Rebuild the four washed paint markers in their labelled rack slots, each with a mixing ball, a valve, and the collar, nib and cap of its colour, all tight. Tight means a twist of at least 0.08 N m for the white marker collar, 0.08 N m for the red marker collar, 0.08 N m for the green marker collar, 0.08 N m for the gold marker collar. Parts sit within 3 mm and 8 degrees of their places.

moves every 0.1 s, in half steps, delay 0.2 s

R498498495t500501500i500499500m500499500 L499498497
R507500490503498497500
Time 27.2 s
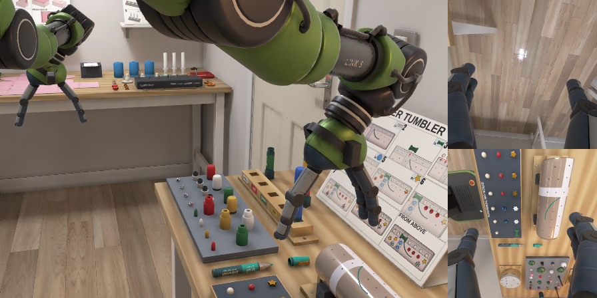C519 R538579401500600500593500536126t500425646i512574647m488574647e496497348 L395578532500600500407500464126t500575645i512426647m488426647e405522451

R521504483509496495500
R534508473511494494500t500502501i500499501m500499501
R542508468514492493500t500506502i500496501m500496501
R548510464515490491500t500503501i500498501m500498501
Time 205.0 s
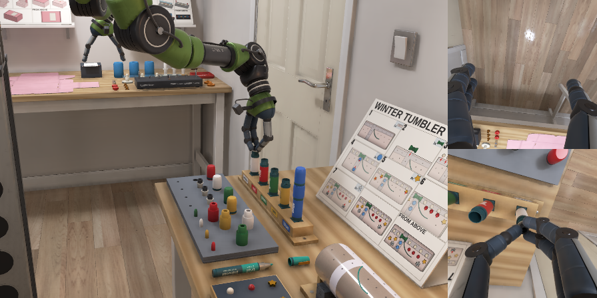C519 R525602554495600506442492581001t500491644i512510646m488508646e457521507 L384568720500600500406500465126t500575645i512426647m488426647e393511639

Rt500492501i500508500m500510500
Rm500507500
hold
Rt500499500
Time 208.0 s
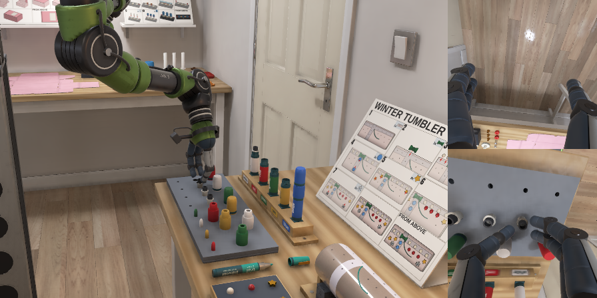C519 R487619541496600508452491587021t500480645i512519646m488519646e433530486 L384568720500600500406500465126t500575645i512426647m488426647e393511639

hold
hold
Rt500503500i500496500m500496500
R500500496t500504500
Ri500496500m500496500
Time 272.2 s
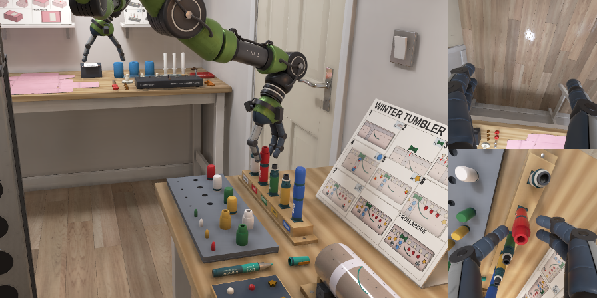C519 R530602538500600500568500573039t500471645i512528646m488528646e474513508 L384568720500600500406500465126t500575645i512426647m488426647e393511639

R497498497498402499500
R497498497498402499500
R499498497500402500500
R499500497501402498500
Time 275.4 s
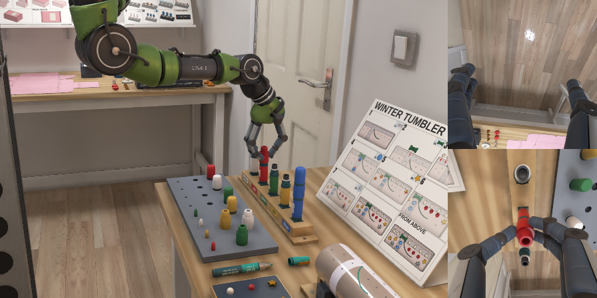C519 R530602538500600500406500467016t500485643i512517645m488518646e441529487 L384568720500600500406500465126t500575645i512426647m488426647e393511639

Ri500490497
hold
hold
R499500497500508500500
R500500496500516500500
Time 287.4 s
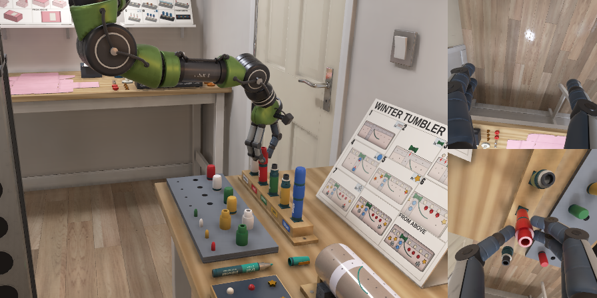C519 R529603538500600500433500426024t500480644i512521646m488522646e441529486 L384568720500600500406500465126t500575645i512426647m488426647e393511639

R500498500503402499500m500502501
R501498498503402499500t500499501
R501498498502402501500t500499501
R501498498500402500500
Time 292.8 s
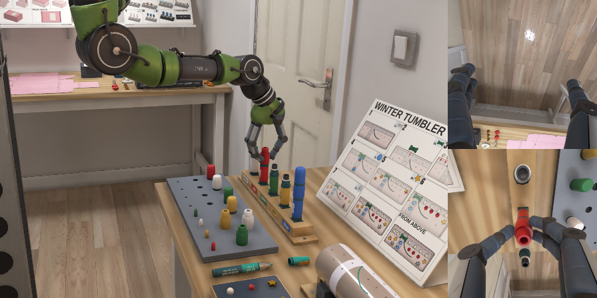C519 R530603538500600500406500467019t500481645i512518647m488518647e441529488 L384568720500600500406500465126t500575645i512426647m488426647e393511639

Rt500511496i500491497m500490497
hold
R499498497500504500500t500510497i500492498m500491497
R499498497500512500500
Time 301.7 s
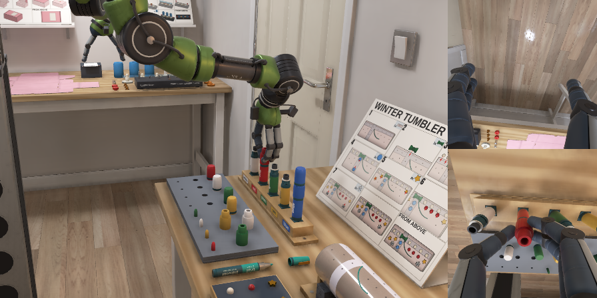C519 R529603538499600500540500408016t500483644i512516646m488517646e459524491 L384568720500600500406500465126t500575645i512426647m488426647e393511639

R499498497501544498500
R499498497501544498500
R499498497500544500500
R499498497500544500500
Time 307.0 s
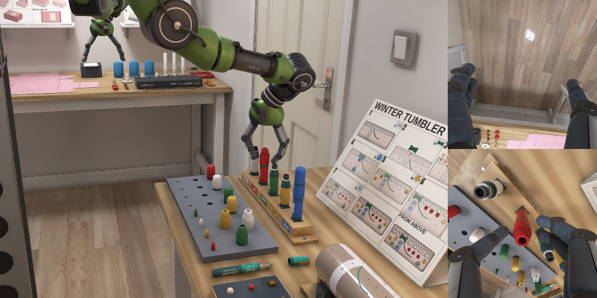C519 R529604538500600500596500472039t500471645i512528646m488528646e471518498 L384568720500600500406500465126t500575645i512426647m488426647e393511639

R498496499500402500500
R498498499500402500500
R498498499500402500500
R499498497500402500500
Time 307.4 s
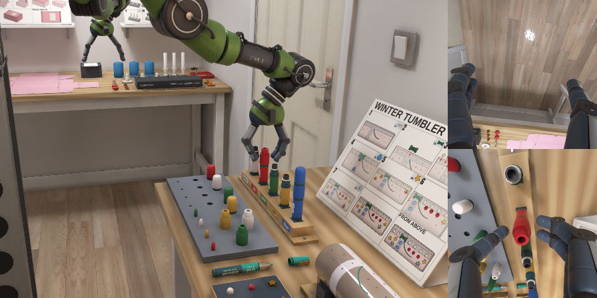C519 R529603538500600500595500530039t500471645i512528646m488528646e476513504 L384568720500600500406500465126t500575645i512426647m488426647e393511639

R497498497498402499500
R497498497498402499500
R498498499498402499500
R496500498500402500500
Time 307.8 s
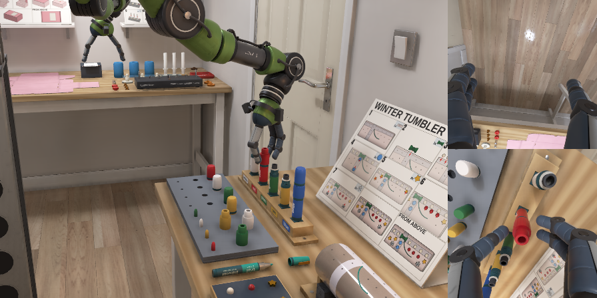C519 R530603538500600500562500578039t500471645i512528646m488528646e474513508 L384568720500600500406500465126t500575645i512426647m488426647e393511639

R499498497500402500500
R497500497500402500500
R497498497498402499500
R496500498498402499500
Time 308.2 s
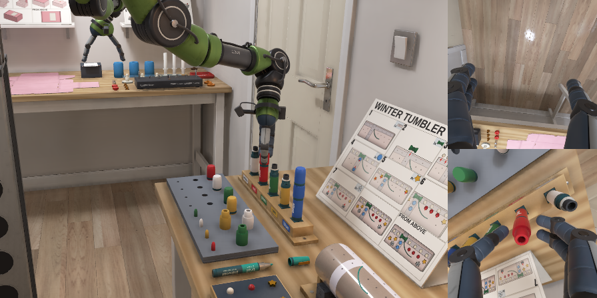C519 R530603538500600501508499600039t500471645i512528646m488528646e466517507 L384568720500600500406500465126t500575645i512426647m488426647e393511639

R497498497501402498500
R497500497501402498500
R497500497501402498500
R499500497501402498500
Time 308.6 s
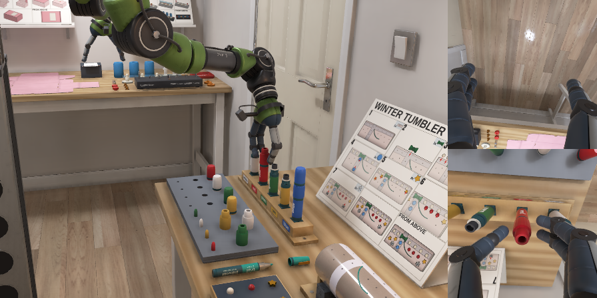C519 R529603538500600500451500587039t500471645i512528646m488528646e457523502 L384568720500600500406500465126t500575645i512426647m488426647e393511639

R499498497501402498500
R499500497501402498500
R497500497501402498500
R498500495501402498500
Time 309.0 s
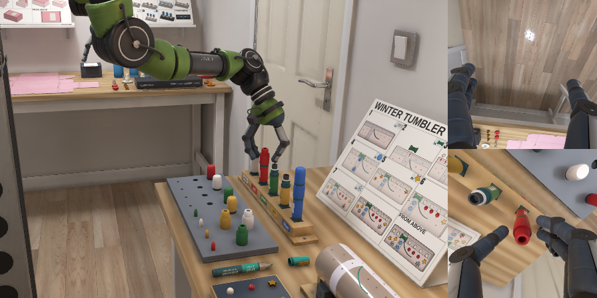C519 R529603538500600500411500545039t500471645i512528646m488528646e448527495 L384568720500600500406500465126t500575645i512426647m488426647e393511639

R500498496501406498500
R502498496501420498500
R502498496501438498500t500503500i500497500m500496500
R502498496501462498500t500502500i500499500m500498500
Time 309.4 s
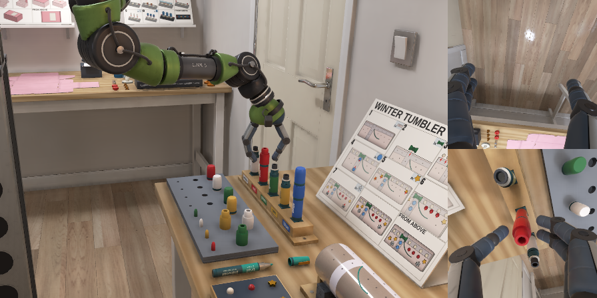C519 R529603538500600500401500489039t500471645i512528646m488528646e442529489 L384568720500600500406500465126t500575645i512426647m488426647e393511639

R501498498t500507499i500494499m500494499
Rt500500501i500500501m500499500
Rt500506499i500495499m500494499
Rt500499501i500499501m500500501
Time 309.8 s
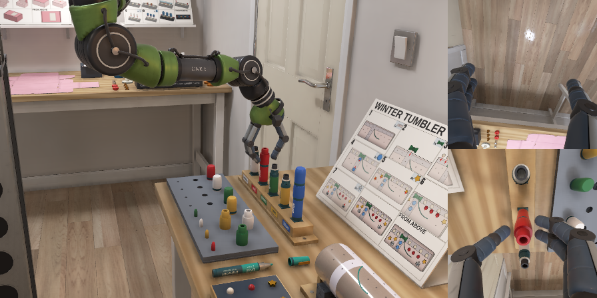C519 R529603538500600500406500467032t500475645i512525646m488524646e441529487 L384568720500600500406500465126t500575645i512426647m488426647e393511639

Rt500505498i500496499m500496499
Rt500498501i500500501m500501501
Rt500503500i500497500m500497500
R501498498t500502501i500496500m500497500
Rt500504500i500495500m500495500
Rt500504500i500496500m500496500
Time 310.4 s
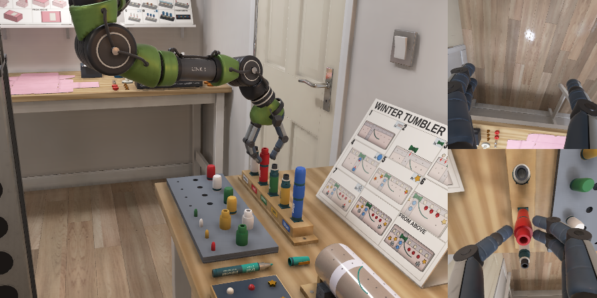C519 R529603538500600500406500467028t500477645i512522646m488522646e441529487 L384568720500600500406500465126t500575645i512426647m488426647e393511639

Rt500504500i500496500m500496500
Rt500499500i500499500m500499500
Rt500505498i500496499m500496499
Rt500512495i500491497m500491497
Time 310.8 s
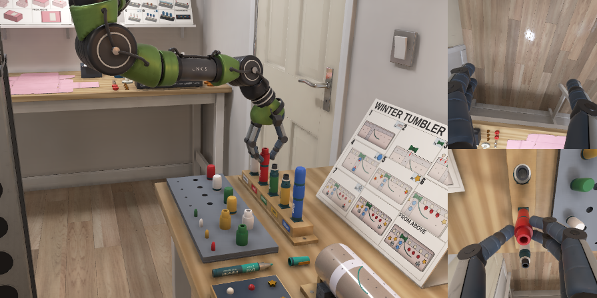C519 R530603538500600500406500467019t500481645i512518647m488518647e441529487 L384568720500600500406500465126t500575645i512426647m488426647e393511639

Rt500517493i500488495m500488495
Rt500515494
Ri500487495m500488495
R499498497500502500500m500488496
R499498497500510500500
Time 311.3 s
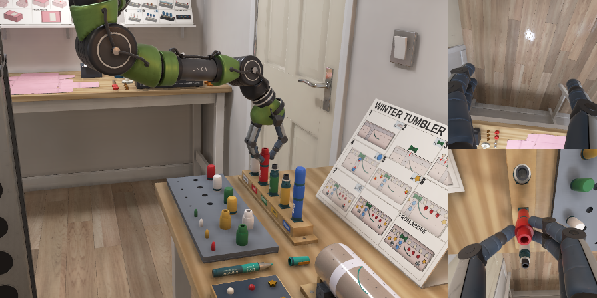C519 R530603538500600500406500467015t500484644i512517646m488516646e441529488 L384568720500600500406500465126t500575645i512426647m488426647e393511639

R499498497500520500500
R499498497502532501500
R497498497500540500500
R499498497500546500500
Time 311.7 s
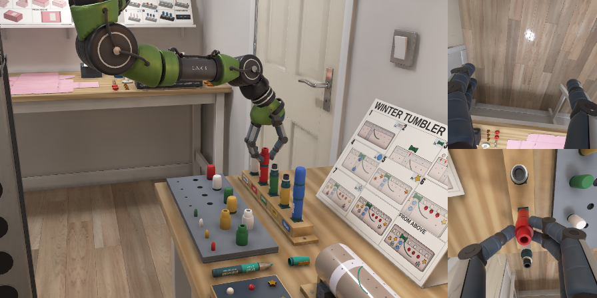C519 R530603538500600500403500474015t500484644i512516646m488516646e441529488 L384568720500600500406500465126t500575645i512426647m488426647e393511639

R500498496500546500500
R500498496500548500500
R500500496500546500500
R499500497498546499500
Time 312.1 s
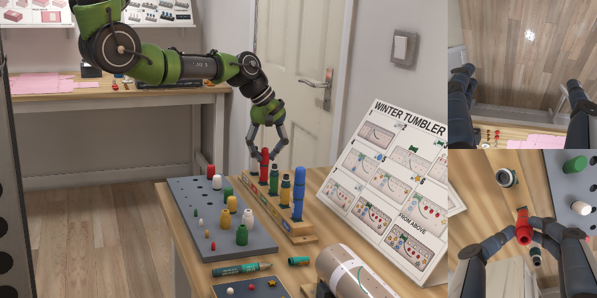C519 R530603538500600500400500500015t500484644i512516646m488516646e442529489 L384568720500600500406500465126t500575645i512426647m488426647e393511639

R499500497500546500500
R499498497500546500500
R499498497500546500500
R499498497500546500500
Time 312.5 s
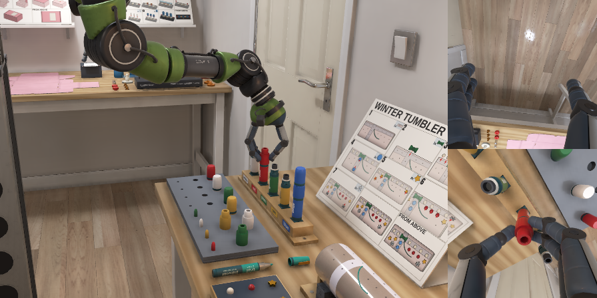C519 R530603538500600500404500528015t500484644i512516646m488516646e445528492 L384568720500600500406500465126t500575645i512426647m488426647e393511639

R497498497500546500500
R497498497500546500500
R499498497498546499500
R499498497498546499500
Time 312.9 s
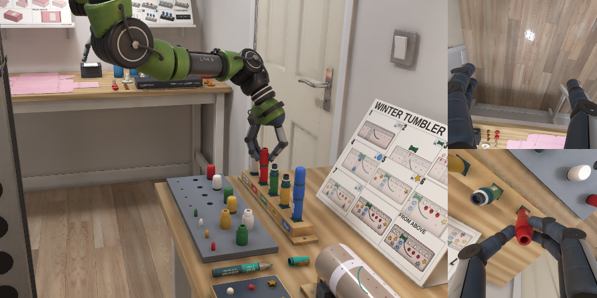C519 R530603538500600501415500553015t500484644i512516646m488516646e448527495 L384568720500600500406500465126t500575645i512426647m488426647e393511639

R499500497500546500500
R499500497500546500500
R499500497500546500500
R499500497499546502500
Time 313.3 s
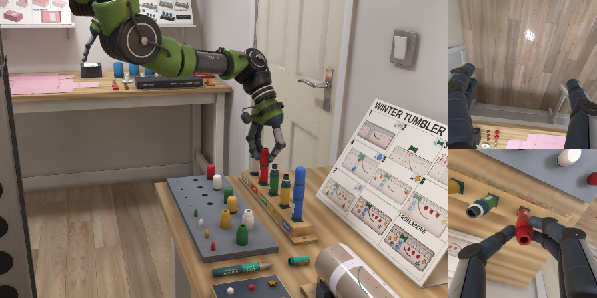C519 R530603538501600500433500574015t500483644i512516646m488516646e452525498 L384568720500600500406500465126t500575645i512426647m488426647e393511639

R496500498499548502500
R499500497500548500500
R499500497500544500500
R497498497500536500500
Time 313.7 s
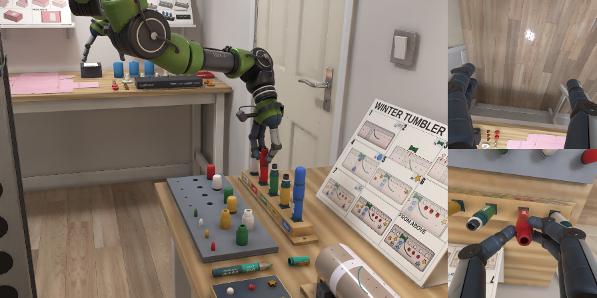C519 R529603538500600500456500590015t500483644i512516646m488516646e456523502 L384568720500600500406500465126t500575645i512426647m488426647e393511639

R497498497500526500500
Ri500491497m500487495
hold
hold
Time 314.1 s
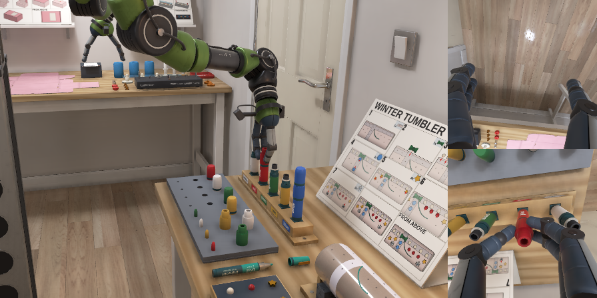C519 R529603538500600500475500597015t500484644i512514645m488517646e459522504 L384568720500600500406500465126t500575645i512426647m488426647e393511639

R499498497500510500500
R499498497500520500500
R499500497500528500500
R501500498500528500500
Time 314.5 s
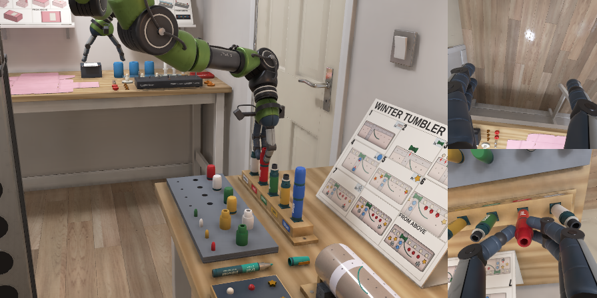C519 R529603538500600500479500598015t500484644i512514645m488517646e460521504 L384568720500600500406500465126t500575645i512426647m488426647e393511639

R501500498500522500500
Rm500485494
hold
hold
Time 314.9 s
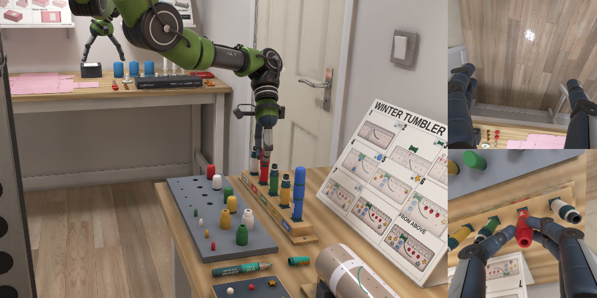C519 R529604538500600500493500600015t500483644i512513645m488518646e462520505 L384568720500600500406500465126t500575645i512426647m488426647e393511639

hold
Rt500518492i500491496m500480492
Rt500519491i500490496m500479491
Rt500520491
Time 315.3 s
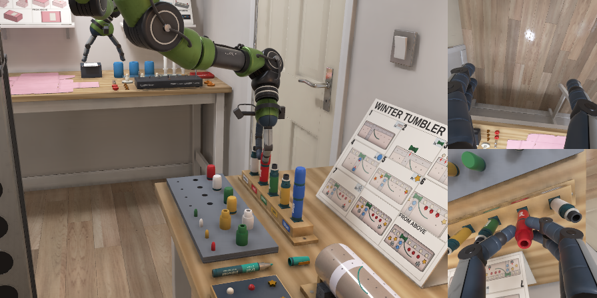C519 R529604538500600500494500600014t500484644i512512645m488518646e463520506 L384568720500600500406500465126t500575645i512426647m488426647e393511639

hold
hold
R499498497500510500500
R499498497500520500500
R499498497500526500500
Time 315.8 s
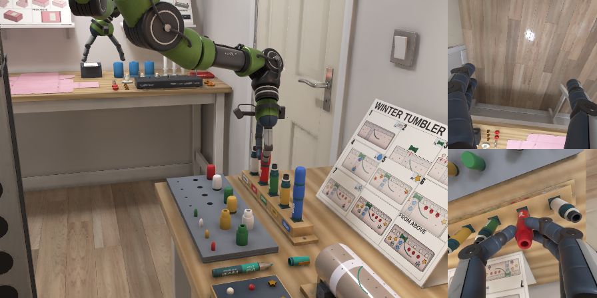C519 R529604538500600500494500600013t500484644i512512645m488518646e463520506 L384568720500600500406500465126t500575645i512426647m488426647e393511639

R501498498500528500500
R499498497500530500500t500519492i500492497m500477490
R499498497500528500500
R501498498500522500500
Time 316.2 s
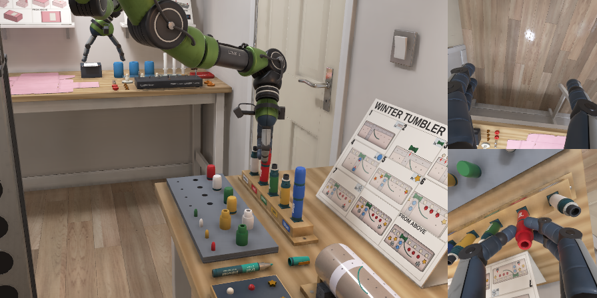C519 R529604538500600500509500600013t500484644i512510644m488519646e465519506 L384568720500600500406500465126t500575645i512426647m488426647e393511639

R501498498
Ri500494498
hold
hold
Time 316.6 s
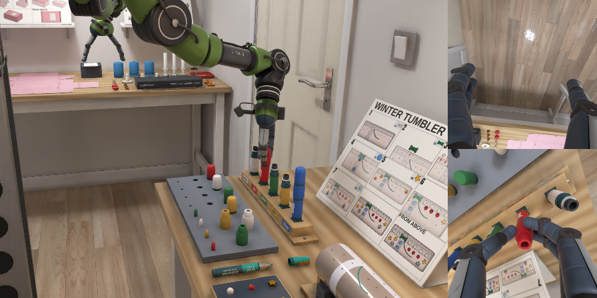C519 R529603538500600500519500598013t500484644i512510644m488519646e467517507 L384568720500600500406500465126t500575645i512426647m488426647e393511639

Rt500510497i500497499m500487496
Rt500499500i500500499m500499500
Rt500499500i500501500m500501500
Rt500498500i500503500m500503500
Rt500497499i500504500m500504499
Rt500493500i500512501m500507500
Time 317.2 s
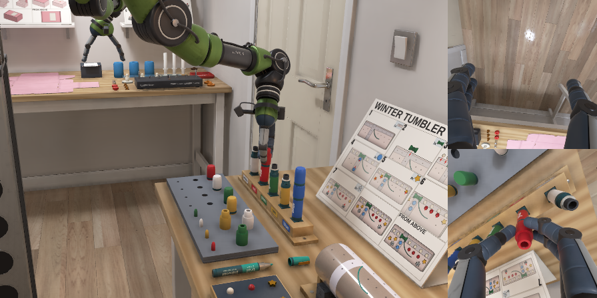C519 R529603538500600500520500598016t500482645i512511644m488520647e467517507 L384568720500600500406500465126t500575645i512426647m488426647e393511639

Rt500491501i500515502m500505500
Rt500494501m500503500
Rt500497501i500506501
hold
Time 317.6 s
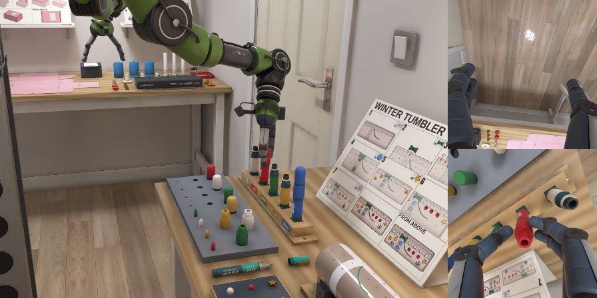C519 R529603538500600500520500598029t500476644i512520645m488525647e467517507 L384568720500600500406500465126t500575645i512426647m488426647e393511639

hold
hold
R499490497
R497480497
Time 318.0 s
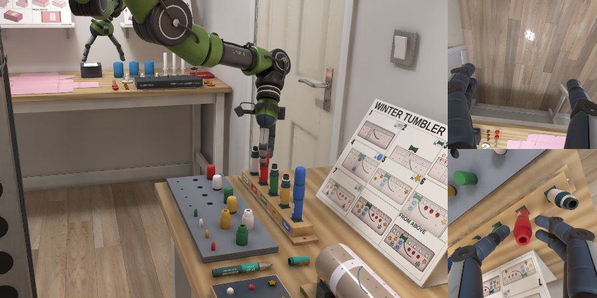C519 R529603538500600499520500598036t500473645i512526646m488526646e467517507 L384568720500600500406500465126t500575645i512426647m488426647e393511639

R497470497
R498466495500498500500
R497460486502492501500
R496460474502486501500
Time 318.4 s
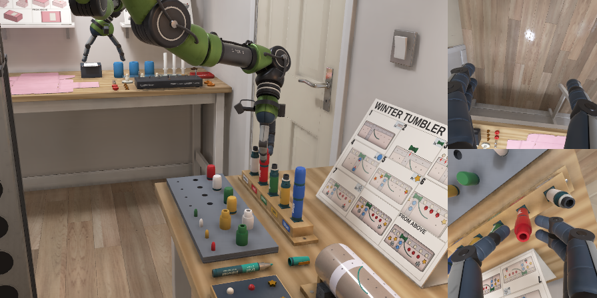C519 R529601538500600500520500598036t500473645i512526646m488526646e466518507 L384568720500600500406500465126t500575645i512426647m488426647e393511639

R489468459502480501500
R487476449502476501500t500501500
R483486438500472500500t500500501m500499500
R483492434501470498500t500501500m500500501
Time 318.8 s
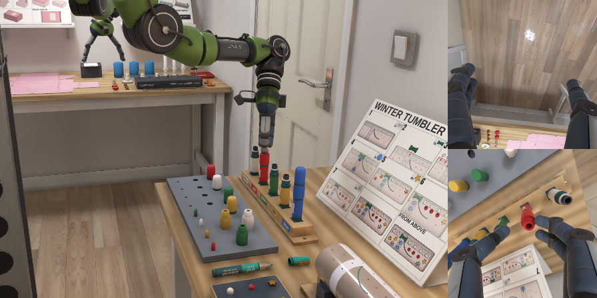C519 R529594534500600501513499599036t500473645i512526646m488526646e461521503 L384568720500600500406500465126t500575645i512426647m488426647e393511639

R481494429503468499500i500499500m500499500
R482496425503468499500i500499500
R480500424502468501500
R478508423500466500500t500501500
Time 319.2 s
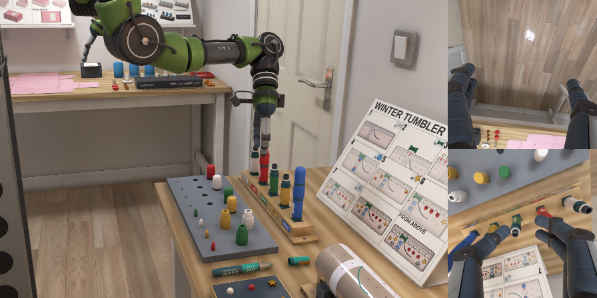C519 R526593524500600502496498600035t500474646i512526646m488526647e452526495 L384568720500600500406500465126t500575645i512426647m488426647e393511639

R478516425500466500500i500499500m500499500
R478524425503464499500i500500501
R479530426503466499500t500504499i500497499m500497499
R481534427503466499500t500499500i500499500m500499500
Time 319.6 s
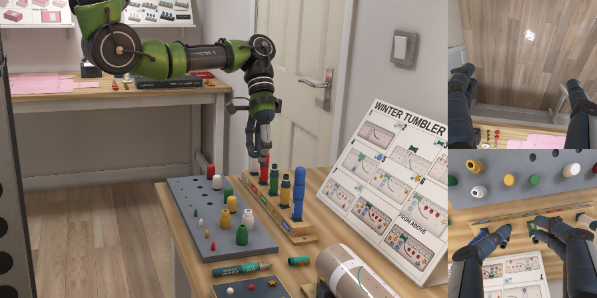C519 R523593511499600502476497597033t500475645i512525646m488525646e442529487 L384568720500600500406500465126t500575645i512426647m488426647e393511639

R484534430500468500500t500499500
R483536432500472500500
R484536435501482498500
R484540441
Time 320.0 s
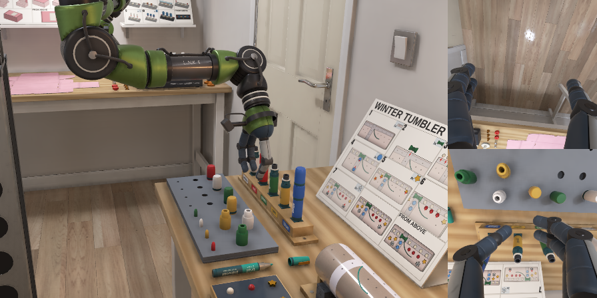C519 R519599499498600504456496590031t500475645i512524646m488524646e433530481 L384568720500600500406500465126t500575645i512426647m488426647e393511639

R486546452
R491550466
R494554478
R497554488
